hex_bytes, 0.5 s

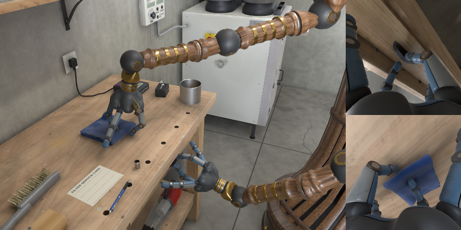R -204 638 946, -20 98 -3, -93 -18 32, 46, tips 0 -32 178, 146 0 157, 0 34 179, -146 0 158. L 4 778 919, -86 -31 41, -28 95 13, 21, tips 0 20 179, 138 0 164, 0 -20 179, -140 0 163. Camera 820, -1 52 86, 100 2 0

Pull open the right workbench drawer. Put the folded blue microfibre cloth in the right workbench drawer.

800800800800800800BA58007D48188008008007FD80D7FE800800800800800800800800800F908007A47C07B08008348018787B083F800831
